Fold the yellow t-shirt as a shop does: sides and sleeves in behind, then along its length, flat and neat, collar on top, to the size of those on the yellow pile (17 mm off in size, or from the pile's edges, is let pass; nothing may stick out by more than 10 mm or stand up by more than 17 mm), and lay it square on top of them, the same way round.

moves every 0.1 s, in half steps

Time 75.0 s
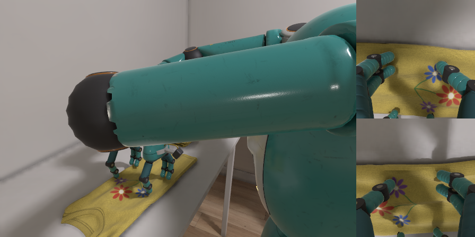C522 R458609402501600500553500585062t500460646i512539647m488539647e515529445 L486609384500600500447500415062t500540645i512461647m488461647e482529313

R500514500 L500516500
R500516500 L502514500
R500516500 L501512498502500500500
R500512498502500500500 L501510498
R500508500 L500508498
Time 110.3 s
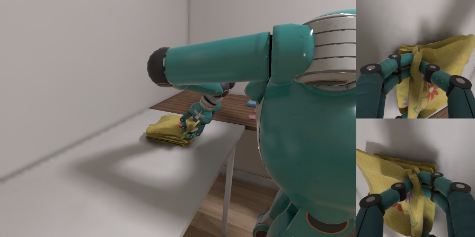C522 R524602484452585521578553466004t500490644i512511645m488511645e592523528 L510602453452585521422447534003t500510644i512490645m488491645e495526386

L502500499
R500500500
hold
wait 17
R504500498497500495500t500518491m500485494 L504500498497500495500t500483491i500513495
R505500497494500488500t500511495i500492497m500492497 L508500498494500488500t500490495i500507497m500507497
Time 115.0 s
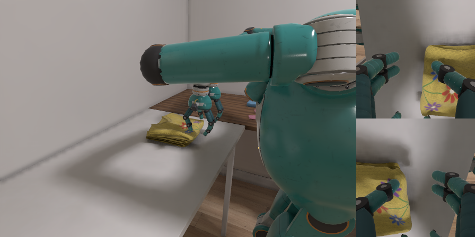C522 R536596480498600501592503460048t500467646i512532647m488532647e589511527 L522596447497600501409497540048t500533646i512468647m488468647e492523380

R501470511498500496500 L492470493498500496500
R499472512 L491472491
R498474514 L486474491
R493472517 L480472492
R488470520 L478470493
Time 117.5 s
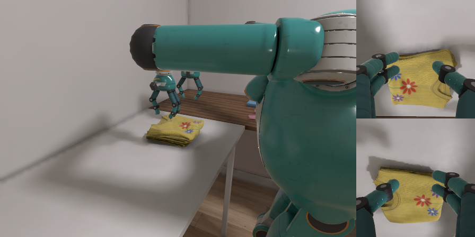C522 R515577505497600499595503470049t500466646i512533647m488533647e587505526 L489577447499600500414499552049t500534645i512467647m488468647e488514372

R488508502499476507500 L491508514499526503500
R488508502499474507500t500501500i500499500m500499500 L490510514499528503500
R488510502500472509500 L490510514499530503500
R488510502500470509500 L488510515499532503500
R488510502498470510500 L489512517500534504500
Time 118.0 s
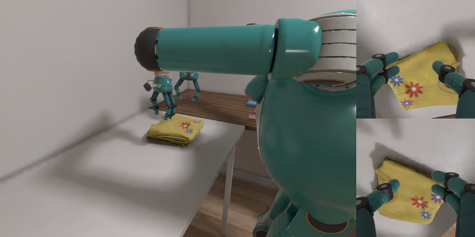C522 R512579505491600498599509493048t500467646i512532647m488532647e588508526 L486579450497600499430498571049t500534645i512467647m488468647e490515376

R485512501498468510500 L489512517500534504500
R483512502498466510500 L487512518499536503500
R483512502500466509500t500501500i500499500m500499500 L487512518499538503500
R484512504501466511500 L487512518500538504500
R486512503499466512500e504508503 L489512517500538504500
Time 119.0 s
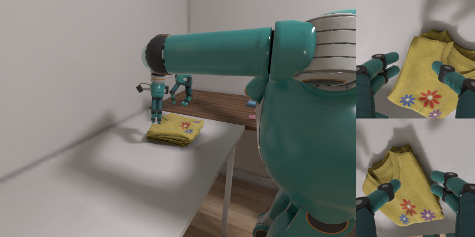C522 R502586506477596486580527553045t500469646i512531647m488531647e588515527 L479587460491600502493498600049t500533645i512467647m488468647e494519386

R488512502498468510500i500499500 L486512516500534504500
R486510503498468510500 L489512517499534503500
R488510502500470509500 L490512516499534503500
R488510502500472509500 L490512514499532503500
R488508502499474507500m500499500 L490512514499528503500i500501500
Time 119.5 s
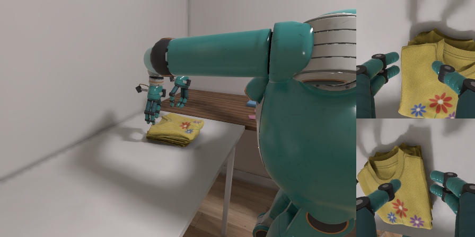C522 R499588507474594478559534573044t500469646i512530647m488530647e587520526 L476590465489599504525499597049t500533646i512467647m488468647e497521390

R488510502499476507500 L491510514499526503500
R488508502499476507500 L492510511500524504500
R490506503499480507500 L493508508499522503500
R494506501500484504500 L493506508501518502500
R496504500501490502500 L497502506501510502500
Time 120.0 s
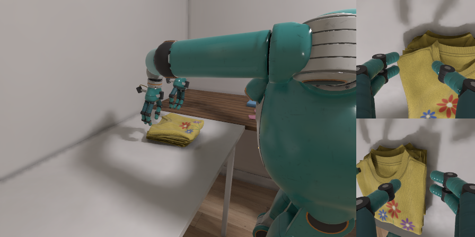C522 R496591507474592472540537584043t500469646i512530647m488529647e585523525 L473592468488599507546500589048t500533646i512468647m488468647e498522393

L499500503500504500500
hold
hold
R503504501493500504500 L500504500
R505510504487500505500 L500506500t500499500i500501500m500501500
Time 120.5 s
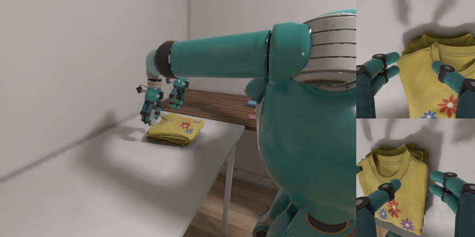C522 R496591507473592470539539584043t500469646i512530647m488529647e585524525 L473592468488599507547500588048t500533646i512468647m488468647e499522393

R505514509483498507500 L500508500502500499500
R503512505481498507500 L500508500
R505514504481498507500 L499508498m500501500
R505516504480498508500 L502510499502500499500t500499500
R504518503480498508500 L502512499i500501500m500501500
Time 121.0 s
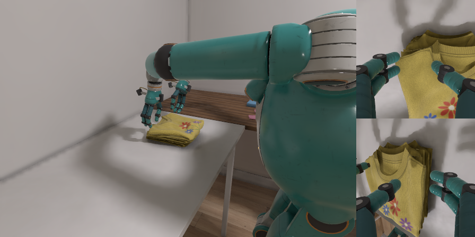C522 R497595508468582453534557575043t500469646i512530647m488529647e588531525 L474595468489599508547498588047t500532646i512469647m488469647e498524392

R503516501481498507500 L500512500502500499500
R502516499481498507500 L500512500502500499500t500499500m500501500
R502516499481500507500 L502512499502500499500
R501514497483500507500 L502512499t500496499i500503499m500503499
R499512494487500505500 L500510500502500499500t500499500i500501500m500501500
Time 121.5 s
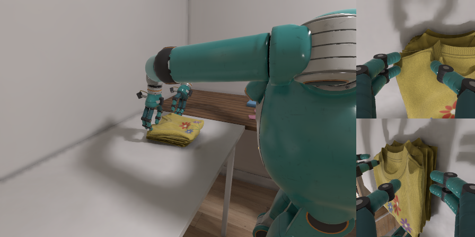C522 R497598508463572441529570566043t500469646i512530647m488529647e589539523 L474598468490599509547497588044t500531645i512470647m488470647e498526391

R497512490488498504500 L501510502m500501500
R495510487488498504500 L500508500502500499500
R496508488491500505500 L500508500502502499500
R497506490495500503500 L500508500
hold
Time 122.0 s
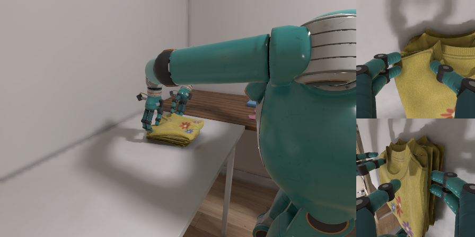C522 R496601505461565434526576559043t500469646i512530647m488529647e588544521 L474600468491599511547495588043t500530645i512470647m488470647e498527391

hold
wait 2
R499500498t500502500i500499500m500499500 L500502500
Rt500506498i500496499m500496499
R498502496t500504500i500496500m500496500 L501502502
Rt500505499i500496499m500496499 L499502503498500501500
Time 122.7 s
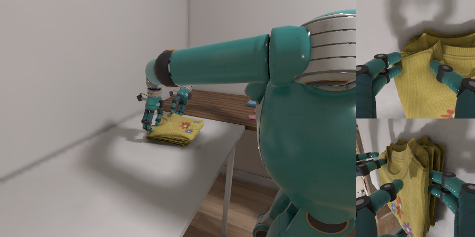C522 R496601504462565434526576559036t500473645i512527646m488526646e588544521 L474601468491599511547495588043t500530645i512470647m488471647e498527391

Rt500511497i500491498m500492498 L499504503
Rt500504500i500495500m500495500 L498504501497498499500
Rt500503501 L497504499497498499500
Rt500501502i500498501m500498501 L500504500497500499500
Rt500503501i500496501m500497501 L501504502
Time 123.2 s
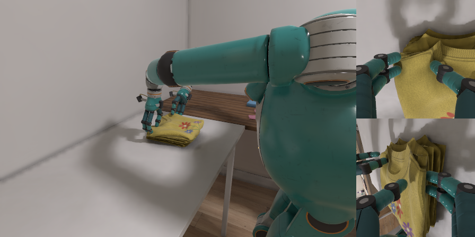C522 R496601504462565434526576559024t500480645i512521646m488521646e588544521 L474602468491599508547497588043t500530645i512470647m488471647e500528394

Rt500504500m500496500 L499504503497500499500
Rt500505500i500495500m500496500 L498504501
Rt500505500i500494500m500495500 L500504500498500501500
Rt500505500i500494500m500495500 L500504500498500501500
R502498499t500505500i500495500m500495500 L498504501497500499500
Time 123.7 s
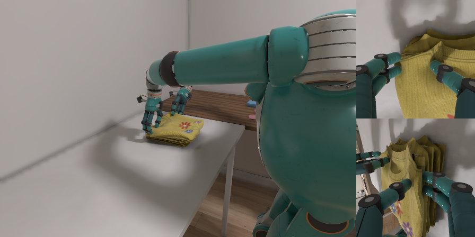C522 R496601504462565434526576559012t500486645i512514647m488515647e588544521 L474603468491599506547499588043t500530645i512470647m488471647e501529395

Rt500505500i500494500m500495500 L498502501497500499500
R500500500t500505500i500494500m500495500
Rt500505500i500494500m500495500 L500502500
Rt500505500i500494500m500495500
Rt500506500i500494500m500495500
Rt500507499i500493499m500494499
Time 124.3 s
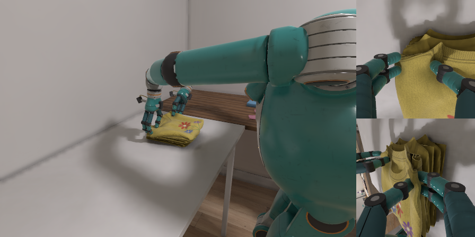C522 R496601504462565434526576559000t500492647i512508648m488509648e588544521 L473603469491599505547500588043t500530645i512470647m488471647e502529397

Rt500502498i500492498m500493499
Rt500502498i500495498m500493499 Lm500501500
Rm500492499
Rt500511496i500491496m500494497
Rt500520491i500485493m500488493
Rt500528485i500479489m500482489
Rt500527485
Ri500479489
hold
R500498500 Lt500498500i500502500m500502500
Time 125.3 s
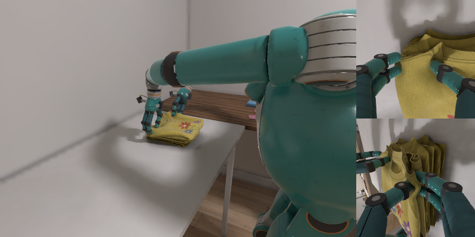C522 R496601504462565434526576559000t500492646i512505648m488506647e588544521 L473603469491599505547500588043t500530645i512470647m488471647e502529397

R502492499 Lt500494499i500504499m500504499
R501488497501500502500 L497500499t500490498i500508499m500507499
R501486497500500504500 L498500496t500487497i500510498m500510498
R500486496 L498502496t500487497i500510498m500511498
R501484497502500504500 L498502496t500492498
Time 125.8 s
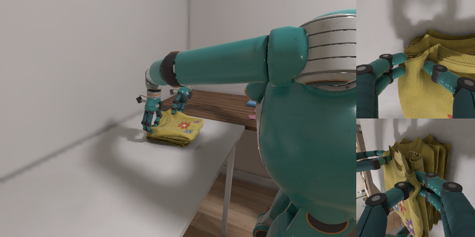C522 R496598503460564434525576559000t500492646i512505648m488506647e590543522 L473603468491599505547500588026t500520644i512478645m488477646e502529396

R500484496 L498500496t500497500i500504500m500505500
R499486494502500504500 Lt500500501i500501501
R499486489502500504500 L497502499t500501501m500502500
R499486489502500504500 L496500497t500503501i500498501m500499500
R498488488 Lt500504502i500497501m500498501
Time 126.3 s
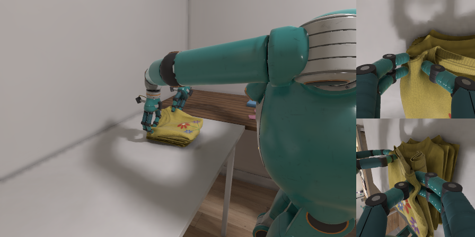C522 R496594501458564436522576561000t500492646i512505648m488506647e592541524 L473603467491599505547500588018t500517644i512483645m488482645e502529396

R496490484502500504500 L498502496t500505502i500496501m500497501
R496492484 Lt500503502i500498501m500499502
R498494488501500502500 L501500497m500499501
R498494492501500502500 L501502497t500502501
R498496496 L499502498
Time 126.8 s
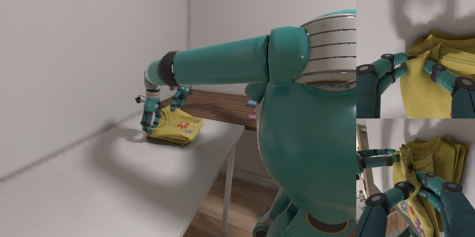C522 R495591498457564437521575562000t500492646i512505648m488506647e594540525 L472603467491599505547499588024t500521646i512480647m488479647e501529394

hold
hold
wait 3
R500504504 Lt500502500i500499500
R502508508499500498500 L501502502t500504500i500498500m500498500
R504508512498500496500 L502502504t500504500
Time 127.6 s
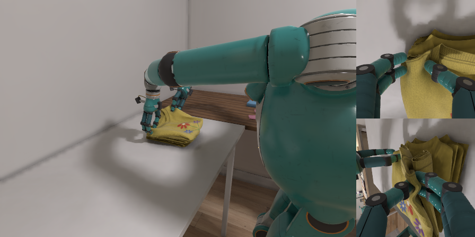C522 R496592498457564436521576562000t500492646i512505648m488506647e593540525 L472603467491599505547499588026t500522645i512479647m488479647e501529394

R502508512498500496500 L502502504t500506500i500497500m500497500
R500512513498500496500 L502502504
R499514512498500496500 L502502504t500506501i500497500m500497500
R501514511498500496500 L500500504
R502514512498500496500 L500500504t500505501i500497500m500497500
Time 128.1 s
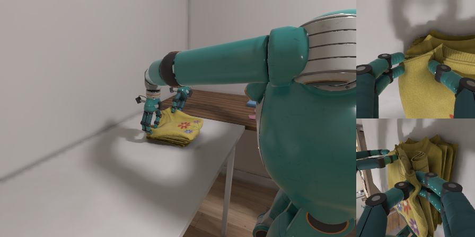C522 R496596502459564435524576560000t500492646i512505648m488506647e591542523 L473603468491599505547500588035t500528646i512475647m488475647e502529396

R502516512498500496500 L502500504t500504500
R502516508498500496500 Lt500505500i500497500m500497500
R501516506 L502500504
R500516509499500498500 Lt500504500i500498500m500497500
R501514506498500496500 L502500504i500498500
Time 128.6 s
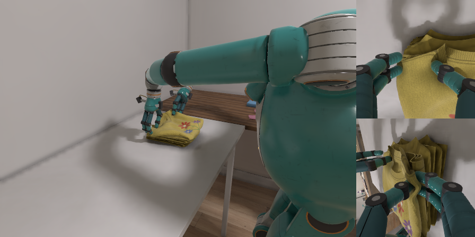C522 R497600504461564434525576559000t500492646i512505648m488506647e589544522 L473603468491599505547500588043t500532646i512472647m488472647e502529396

R499512503t500525485
R499508503t500519490i500485492m500487493 Lt500501500
Rt500506495i500497496m500497497 Lt500499500
R501500502t500497499i500505499m500504500 Lt500498499i500503499m500503499
Rt500496499i500506499m500504500 Lt500494499i500505499m500506499
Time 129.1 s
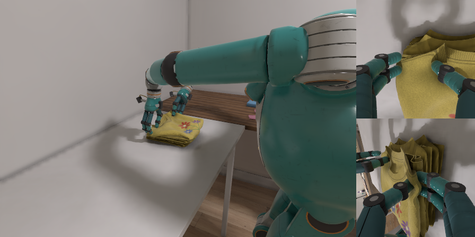C522 R497601505462564434526576559000t500491645i512507647m488508647e588544521 L473603469491599505547500588043t500532645i512472646m488472647e502529397

Rt500496500m500504500 Lt500493499i500506499m500506499
Rt500497500 Lm500505499
Rt500499500i500501500m500501500 Li500503500
Rt500498500i500502500m500503500 Lt500499500
Ri500502500 Lm500502500
R501500502t500496500i500504500m500505500 Lt500501500
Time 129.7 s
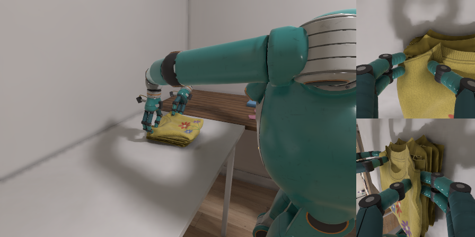C522 R497601505462564434526576559008t500487645i512512646m488512647e588544521 L473603469491599505547500588032t500526645i512477646m488477646e502529397

R502500504i500504500 Lm500501500
R502498504t500496500i500504500m500504500
R502498504t500496500i500504500m500503500 Li500499500
R502498504t500496500i500504500m500504500 Lt500501501
R503498505t500496500i500504500
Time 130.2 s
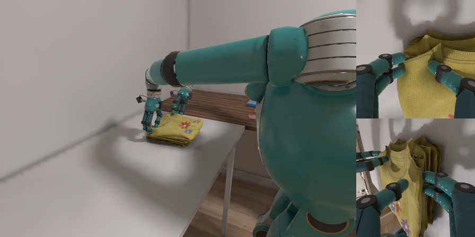C522 R497601506462564434526576559020t500481645i512518646m488518647e588544521 L473603469491599505547500588034t500528645i512477646m488477646e502529397

Rt500498500
R502500504
Rm500501500
R500500500
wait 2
R500498500505500497500 L503496501
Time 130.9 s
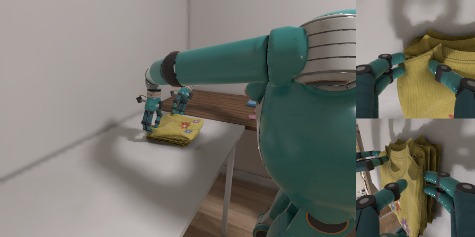C522 R497601506462564434526576559024t500479645i512520647m488520647e588544521 L473603469491599505547500588034t500528645i512477646m488477646e502529397

R499498498511502494500 L503490501m500500501
R499496498514502493500 L502486499502500499500t500501500i500499501m500499501
R499498498516500492500 L501486497504500498500i500497501m500497501
R497496499518500491500 L499486498504500498500t500501500i500495501m500496500
R497498499518500491500i500499500e492468506 L499486498504500498500i500497500
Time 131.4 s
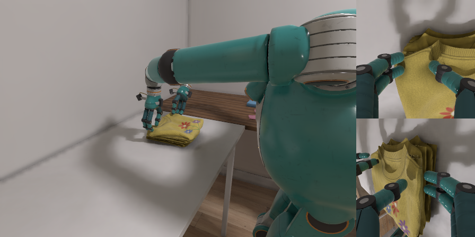C522 R497600506465574442531568567024t500479645i512520647m488520647e588539523 L474600468492599507547498588036t500529645i512475647m488475647e500527394

R497496499520502490500 L501488497505500497500
R499498498520502490500 L500488496507500496500t500499500
R499496498518500491500 L501488493509502495500
R499498498516500492500 L502490490509502495500i500501500m500501500
R499498498514502493500 L502492487510502493500t500499500
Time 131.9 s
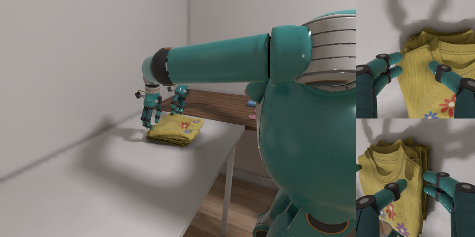C522 R497600506472585456537552577023t500479645i512519647m488520647e585532524 L474597467495599513547491588038t500528645i512473647m488472647e496526388

R500500500512502494500 L503492485511502492500
R500500500t500504499i500497499m500497499 L504494482511500492500t500496499i500503499m500503499
R498498496t500503500i500497500m500497500 L505494484511500492500t500498500i500502500m500502500
R498498496498498501500t500504499i500497499m500497499 L505498484511502492500t500497499i500503499m500503499
R498498496t500509497i500493498m500492498 L503498485511502492500t500500501i500501500m500501500
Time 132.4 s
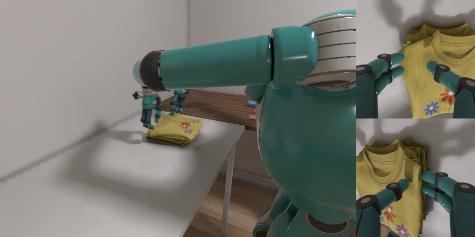C522 R497599506475589461539546580018t500482645i512517646m488518646e584530523 L475595463503597524547477585033t500525645i512475646m488475646e491527377

R498500496498500501500t500501500i500499500m500499500 L503500485511502492500t500497500i500502500m500502500
R498498496498500501500t500504499i500497499m500496499 L504500487511502492500t500501500i500499500m500499500
R498500496496500502500t500499502i500500501m500500501 L504500487511500492500t500497499i500502500m500502500
R498498496t500502501i500498501m500497501 L504500487511500494500t500499500i500499500m500500501
R498498496498500501500 L505500488511502494500t500500501i500501500m500501500
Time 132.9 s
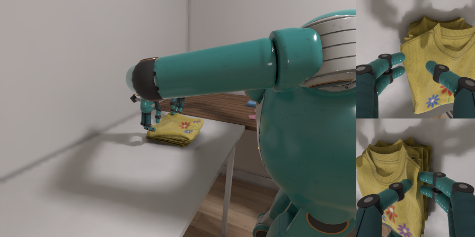C522 R496599505474588460538548579011t500486644i512514645m488514646e584530523 L476595460509594533546466582030t500524645i512476646m488476646e489530368

R498496496498500501500t500503501i500497501m500496501 L505502488508502494500t500501500i500500501
R499498498498500501500t500504500i500496500m500495500 L503504489508500494500
R499498498498500501500t500504500i500495500m500495500 L504502491509500495500
Rt500505500i500495500m500494500 L502500495
Ri500495500m500495500
